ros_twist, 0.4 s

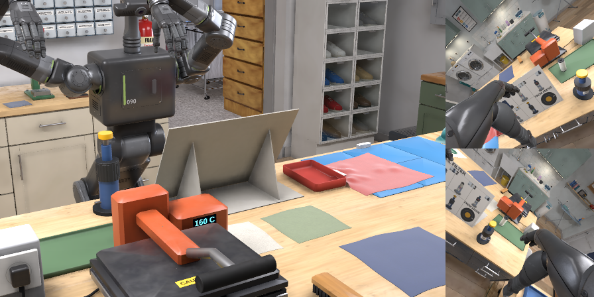R 320 -422 1282, 0 0 -100, 100 0 0, 96, tips 15 -12 123, 21 106 124, 4 106 125, -13 107 122, -28 104 102. L 430 -70 1264, 0 0 -100, -100 0 0, 96, tips 15 12 123, 21 -106 124, 4 -106 125, -13 -107 122, -28 -104 102. Base. Camera 2044 -874 1539, -81 50 -31, 53 85 0

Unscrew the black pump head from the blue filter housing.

right_twist: {linear: {x: -0.001, y: -0.005, z: -0.002}, angular: {x: 0.00, y: 0.00, z: 0.00}}
right_gripper: {position: 0.096}
right_thumb: {thumb_x: 0.000, thumb_y: 0.000, thumb_z: 0.000}
right_index: {index_x: 0.000, index_y: 0.000, index_z: 0.000}
right_middle: {middle_x: 0.000, middle_y: 0.000, middle_z: 0.000}
right_ring: {ring_x: 0.000, ring_y: 0.000, ring_z: 0.000}
right_little: {little_x: 0.000, little_y: 0.000, little_z: 0.000}
left_twist: {linear: {x: -0.001, y: -0.005, z: 0.000}, angular: {x: 0.00, y: 0.00, z: 0.00}}
left_gripper: {position: 0.096}
left_thumb: {thumb_x: 0.000, thumb_y: 0.000, thumb_z: 0.000}
left_index: {index_x: 0.000, index_y: 0.000, index_z: 0.000}
left_middle: {middle_x: 0.000, middle_y: 0.000, middle_z: 0.000}
left_ring: {ring_x: 0.000, ring_y: 0.000, ring_z: 0.000}
left_little: {little_x: 0.000, little_y: 0.000, little_z: 0.000}
cmd_vel: {linear: {x: -0.011, y: -0.166}, angular: {z: 0.094}}
